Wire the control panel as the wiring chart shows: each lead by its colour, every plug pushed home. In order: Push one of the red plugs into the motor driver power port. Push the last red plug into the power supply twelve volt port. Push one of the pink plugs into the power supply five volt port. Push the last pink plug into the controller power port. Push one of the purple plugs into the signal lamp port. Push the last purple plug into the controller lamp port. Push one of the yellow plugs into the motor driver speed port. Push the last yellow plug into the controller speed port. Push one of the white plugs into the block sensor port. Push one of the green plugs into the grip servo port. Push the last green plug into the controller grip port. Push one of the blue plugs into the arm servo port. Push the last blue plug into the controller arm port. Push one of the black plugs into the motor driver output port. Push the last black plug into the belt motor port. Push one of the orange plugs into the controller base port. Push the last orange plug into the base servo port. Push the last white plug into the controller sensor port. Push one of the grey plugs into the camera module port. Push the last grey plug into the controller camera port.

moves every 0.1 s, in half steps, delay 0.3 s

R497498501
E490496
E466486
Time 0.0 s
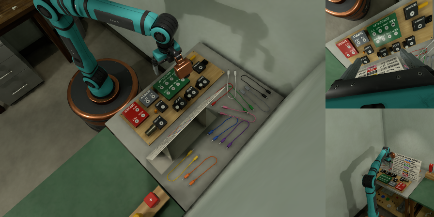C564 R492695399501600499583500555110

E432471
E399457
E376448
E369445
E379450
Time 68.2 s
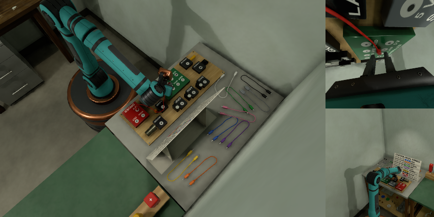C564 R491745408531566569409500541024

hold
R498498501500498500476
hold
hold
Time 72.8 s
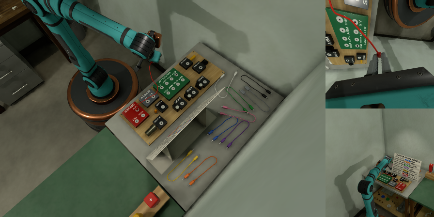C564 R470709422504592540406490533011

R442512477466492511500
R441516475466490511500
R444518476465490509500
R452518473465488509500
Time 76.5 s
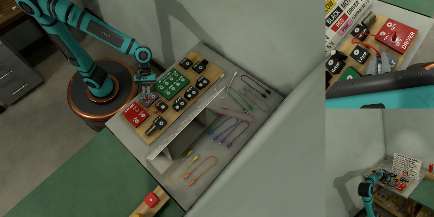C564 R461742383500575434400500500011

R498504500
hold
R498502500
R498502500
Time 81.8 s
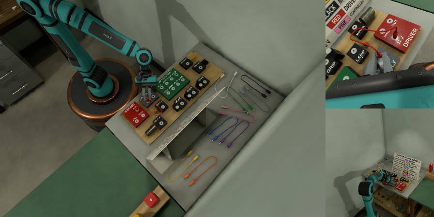C564 R462746383500575434400500500026

hold
hold
R498492502
R498486506
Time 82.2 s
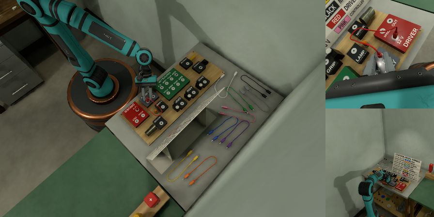C564 R462746383500575434400500500024

R498476510
R498470512
R496464514
R496462516
R498462516
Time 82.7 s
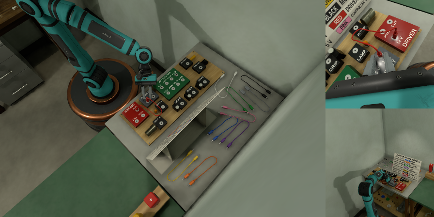C564 R462744384500575434400500500024

R498466514
R498472510
R498480508
R498488504
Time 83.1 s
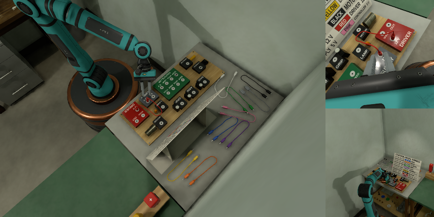C564 R461737387500575434400500500024

hold
hold
hold
R504492504
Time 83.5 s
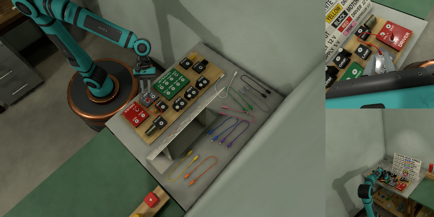C564 R461734388500575434400500500024

R510486508
R518474514500502498500
R526466518500506496500
R534452524502510494500
R543444529504514494500
R549440530506520492500
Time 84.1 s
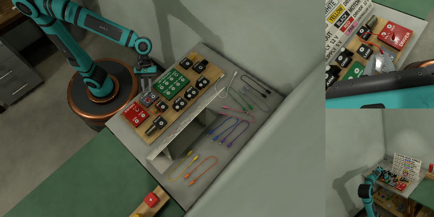C564 R463732389500575434400500501024

R556444531505526490500
R563454528505528488500
R568462527504530487500
R575474523506530489500
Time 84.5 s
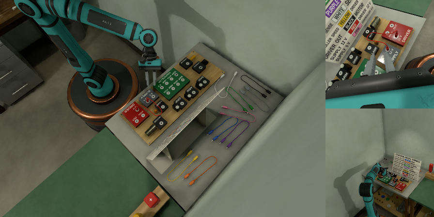C564 R469724393498576435400503507024

R580484518506530488500
R584492517507530488500
R586494517506530487500
R586496515506530489500
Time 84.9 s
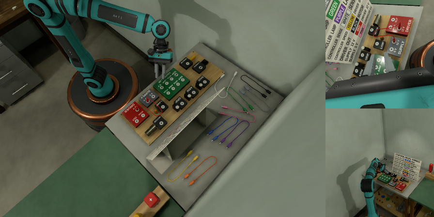C564 R481716399492579439404510525024

R586496515507530490500
R587496515506530490500
R586494516506530490500
R587494514505530489500
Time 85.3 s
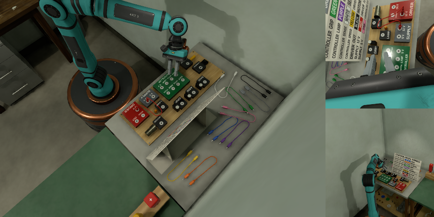C564 R497715402487582444411515544024

R586494516504530489500
R587496514505530491500
R584498512506532492500
R581502503506532491500
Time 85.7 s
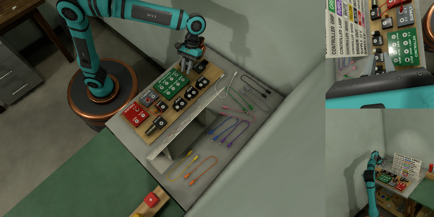C564 R513714405482585451423518561024

R576506492504532493500
R572510480505530494500
R569516468506530495500
R567522457506532494500
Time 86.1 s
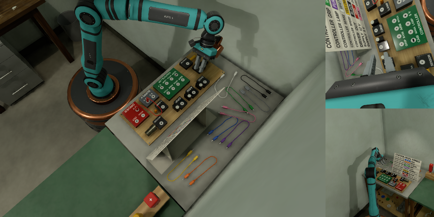C564 R532714407477588459440520577024

R564526451506532494500
R561528448505532494500
R559528447505532493500
R558528446506532496500
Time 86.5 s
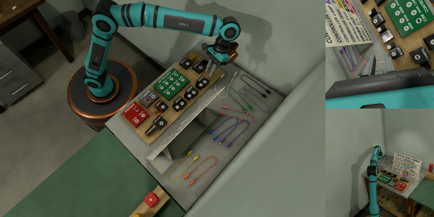C564 R545717402473590467457519588024

R555530450505532497500
R547532452505530497500
R539532456504532499500
R526534461506532499500
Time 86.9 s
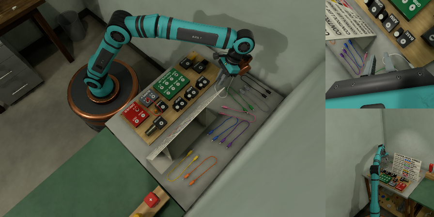C564 R557723392470592477477517596024

R519536468506532501500
R511538470506532500500
R509536472506532500500
R508538473506530502500
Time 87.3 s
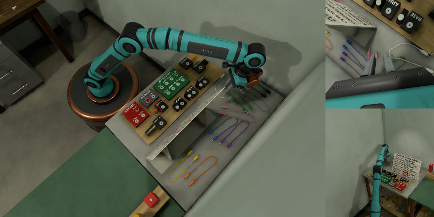C564 R565729384467593486497513599024

R507536473504530502500
R506532477505526503500
R504524481505522503500
R503516487502516501500
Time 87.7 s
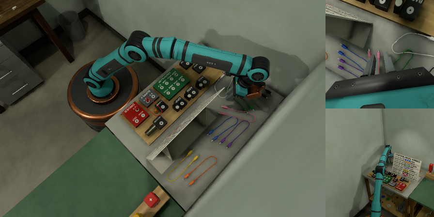C564 R567737379465594497517509598024

R500510492502510499500
R499502498
R497498499500502500500
hold
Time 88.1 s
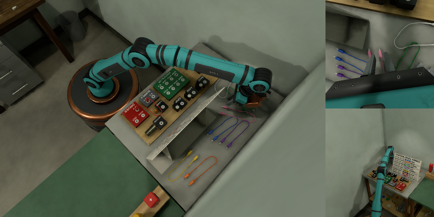C564 R569742375463593505531507595024

hold
hold
R498502501
R498512501
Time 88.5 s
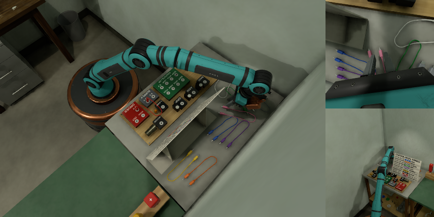C564 R569743374463593506533507594024

R497526499500498500500
R496536499
R496540499502498499500
R496538499
R494530500
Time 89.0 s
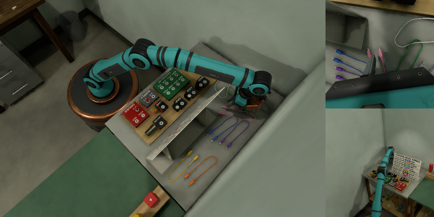C564 R569745374463593506533507594024

R492522501
R494512502
R494508502
hold
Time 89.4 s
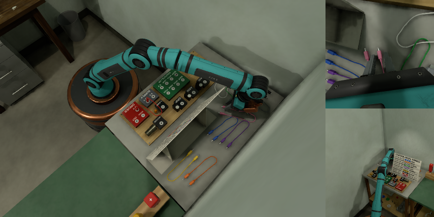C564 R569752374463593506532506594024

hold
hold
R498496501500500500476
hold
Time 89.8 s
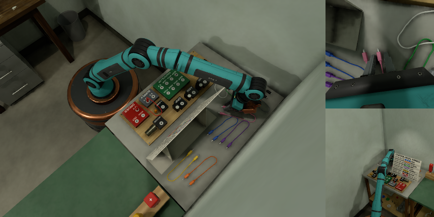C564 R568756374463593506532506594024

hold
hold
hold
hold
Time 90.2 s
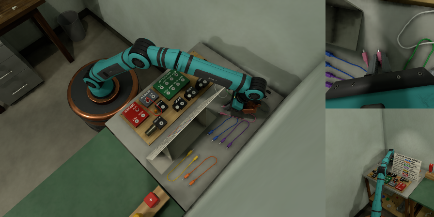C564 R568756374463593506532506594012

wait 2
R498494501
R498492501
R498488501
R497484499
R498478501
R496474501
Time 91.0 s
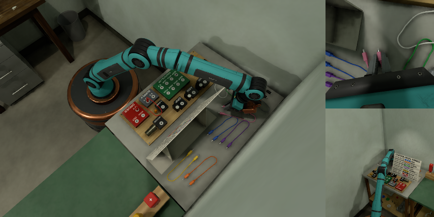C564 R568755374463593506532506594011

R497470503499500498500
R497464505499500496500
R500456506498500494500
R501450510499498492500
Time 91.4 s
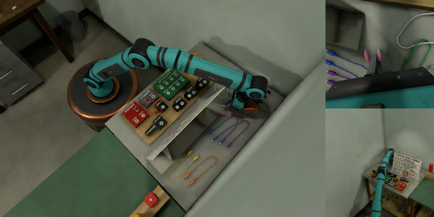C564 R568752374463593506532506594011

R503446514498498488500
R503442516497498486500
R503436520496498482500
R506434523497498480500
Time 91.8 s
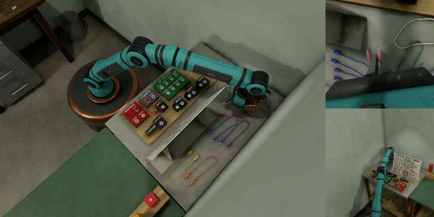C564 R568746375466594505532506594011

R507432527497498478500
R507430527496498476500
R507430527496498476500
R505428528496498476500
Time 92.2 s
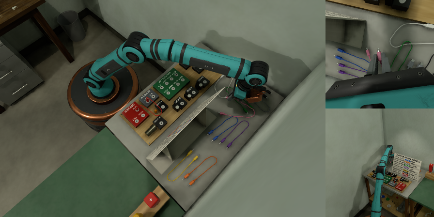C564 R570735379476597503531505595011

R505428528496498476500
R502428527496498476500
R498426526497498476500
R495426525497498476500
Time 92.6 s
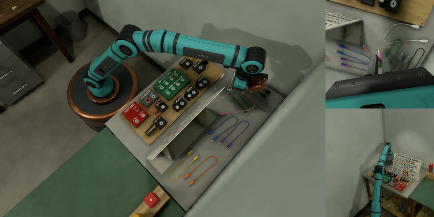C564 R571723383490599501531502595011

R491428524495498478500
R489430524495498478500
R484430524496498478500
R482426522496496478500
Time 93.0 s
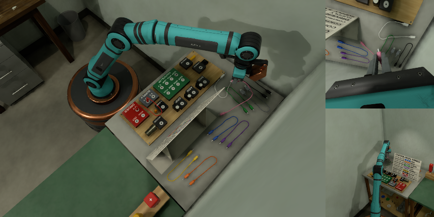C564 R572710388505600498529500596011

R480426523494496479500
R480428525494496481500
R480428526495498481500
R480428524495498481500
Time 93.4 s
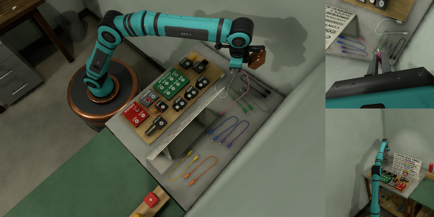C564 R569698392518598496528499596011

R479428522494498479500
R477432523495498481500
R483454515496498486500
R492476508
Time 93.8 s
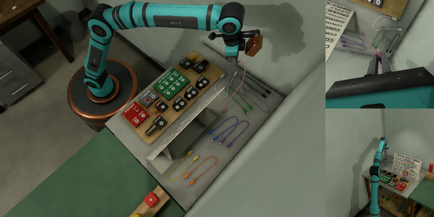C564 R567687396528596493526499596011

hold
R498496500
hold
hold
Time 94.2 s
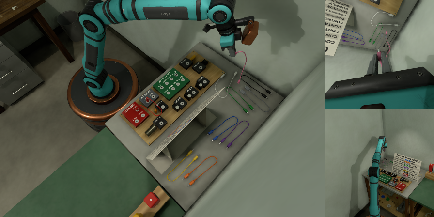C564 R564677400538592491525500597011

hold
hold
R496496499
hold
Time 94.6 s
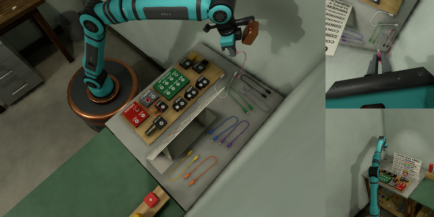C564 R564676400538592491525499597011

hold
R496496501
hold
hold
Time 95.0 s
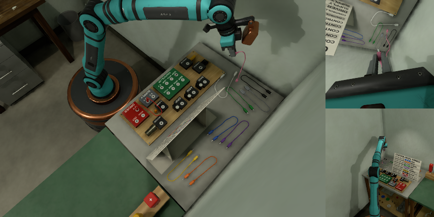C564 R564676400538592491525499597011

R490472509498500492500
R484448517497498486500
R475430523496496483500
R470436522496496483500
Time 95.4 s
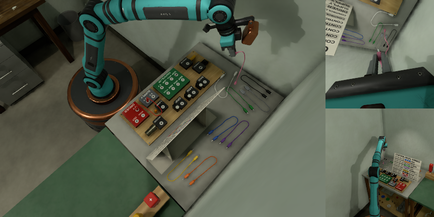C564 R564676400538592491525499597011

R468446520496496484500
R461454519496494484500
R457460518497492486500
R452468515498492490500
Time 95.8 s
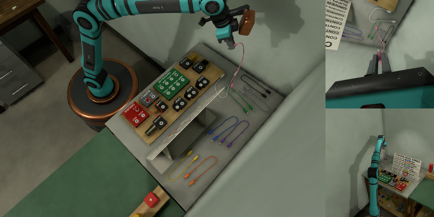C564 R561668402545589489523500597011

R446476513500492492500
R441482509501490494500
R437488509501490496500
R435492509499488496500
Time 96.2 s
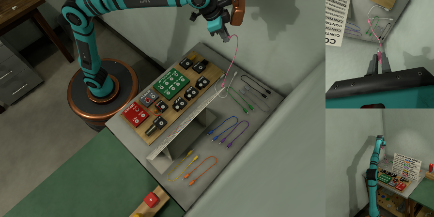C564 R553660406554584490519500598011

R433494510499488496500
R433492511499488496500
R433492509500490498500
R435494510500490498500
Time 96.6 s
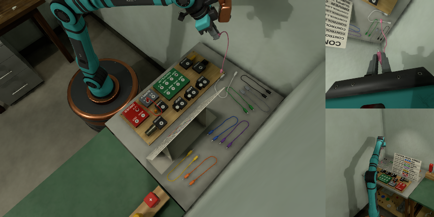C564 R543658408557582493513499599011

R434496509500490496500
R434496510500488496500
R432494509500488496500
R434494509500488498500
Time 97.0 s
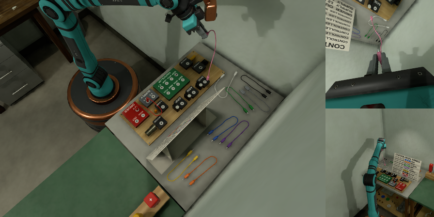C564 R531657409559580497506499600011

R434494510500490498500
R434492511500490498500
R434494508500488496500
R433494509500488496500
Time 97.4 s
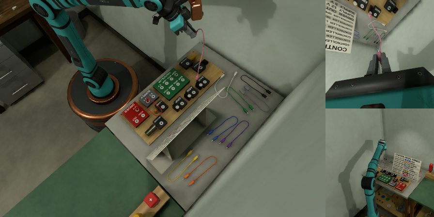C564 R521657411561579501499499600011

R437494510500490496500
R441494509500490498500
R449494509500492498500
R455496507500492498500
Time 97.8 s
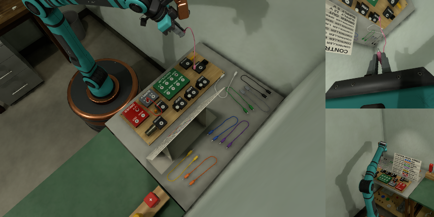C564 R508656412563577506491500600011

R463496505500494498500
R469496504
R479498505500496500500
R483496503
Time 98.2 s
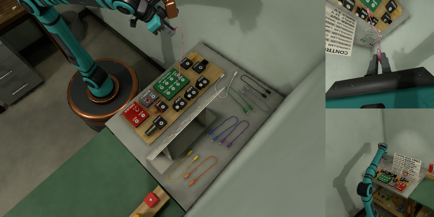C564 R498656414564576510486500599011

R489496502
hold
hold
hold
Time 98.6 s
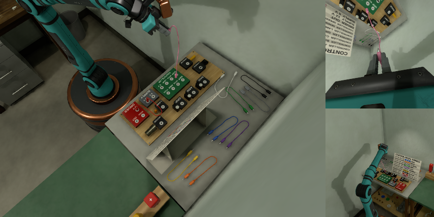C564 R494656414564576511483500599011

hold
hold
R498498502
hold
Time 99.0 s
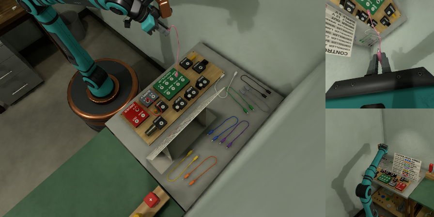C564 R494655414564576511483500599011

hold
R498498502
hold
hold
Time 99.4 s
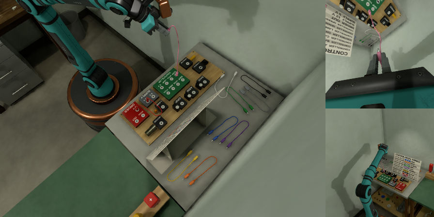C564 R494655414564576511483500599011

hold
hold
hold
hold
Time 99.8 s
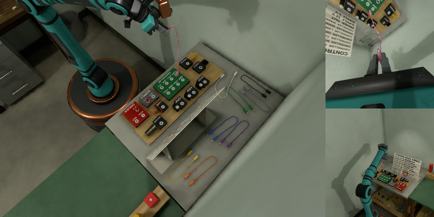C564 R494656414564576511483500599011

hold
hold
hold
hold
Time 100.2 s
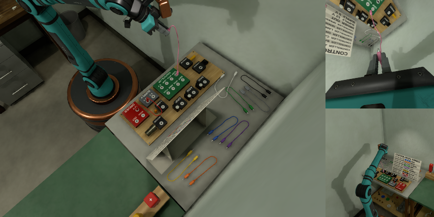C564 R494656414564576511483500599011

hold
hold
hold
hold
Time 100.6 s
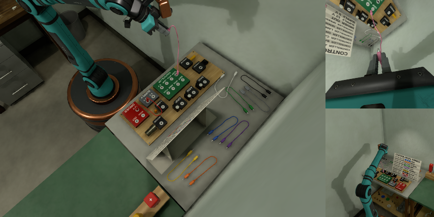C564 R494656414564576511483500599011

hold
R500500502
R499502504
R499506504
R499510506
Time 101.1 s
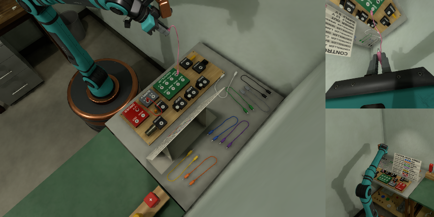C564 R494656414564576511483500599011

R501514506
R501518508
R503522509
R500524510
